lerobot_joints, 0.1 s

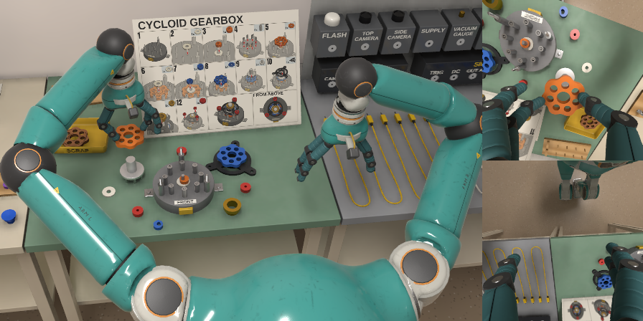R joints 139 66 -47 117 131 -115 7, 346 -136 205, 0 0 -100, 0 100 0, 126, tips 0 -75 146, 12 74 147, -12 74 147. L joints 151 79 -95 85 -66 102 143, 551 285 153, 1 -2 -100, -25 97 -2, 63, tips 0 32 145, 12 -62 147, -12 -35 147. Torso joints 279. Base. Camera -441 198 1081, 68 -12 -72, -13 -99 4
{"right_j1.pos": 138.8, "right_j2.pos": 66.4, "right_j3.pos": -47.3, "right_j4.pos": 116.9, "right_j5.pos": 131.0, "right_j6.pos": -115.3, "right_j7.pos": 6.6, "right_grip.pos": 100, "right_thumb_x.pos": 0.0, "right_thumb_y.pos": -74.9, "right_thumb_z.pos": 145.6, "right_index_x.pos": 11.5, "right_index_y.pos": 73.6, "right_index_z.pos": 146.7, "right_middle_x.pos": -11.5, "right_middle_y.pos": 73.6, "right_middle_z.pos": 146.7, "left_j1.pos": 150.9, "left_j2.pos": 79.0, "left_j3.pos": -94.7, "left_j4.pos": 84.9, "left_j5.pos": -65.6, "left_j6.pos": 101.6, "left_j7.pos": 142.5, "left_grip.pos": 50, "left_thumb_x.pos": 0.0, "left_thumb_y.pos": 31.5, "left_thumb_z.pos": 144.9, "left_index_x.pos": 11.5, "left_index_y.pos": -62.0, "left_index_z.pos": 147.0, "left_middle_x.pos": -11.5, "left_middle_y.pos": -35.0, "left_middle_z.pos": 147.5, "t1.pos": 279.4, "forward.pos": 0.0, "left.pos": 0.0, "turn_left.pos": 0.0}

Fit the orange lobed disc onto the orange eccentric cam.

{"right_j1.pos": 138.8, "right_j2.pos": 66.4, "right_j3.pos": -47.3, "right_j4.pos": 116.9, "right_j5.pos": 130.9, "right_j6.pos": -115.3, "right_j7.pos": 6.6, "right_grip.pos": 100, "right_thumb_x.pos": 0.0, "right_thumb_y.pos": -74.9, "right_thumb_z.pos": 145.6, "right_index_x.pos": 11.5, "right_index_y.pos": 73.6, "right_index_z.pos": 146.8, "right_middle_x.pos": -11.5, "right_middle_y.pos": 73.6, "right_middle_z.pos": 146.8, "left_j1.pos": 150.8, "left_j2.pos": 79.0, "left_j3.pos": -94.7, "left_j4.pos": 84.9, "left_j5.pos": -65.6, "left_j6.pos": 101.6, "left_j7.pos": 142.5, "left_grip.pos": 38, "left_thumb_x.pos": 0.0, "left_thumb_y.pos": 21.8, "left_thumb_z.pos": 142.4, "left_index_x.pos": 11.5, "left_index_y.pos": -62.3, "left_index_z.pos": 146.9, "left_middle_x.pos": -11.5, "left_middle_y.pos": -18.9, "left_middle_z.pos": 144.5, "t1.pos": 279.4, "forward.pos": -6.6, "left.pos": -31.4, "turn_left.pos": -0.1}
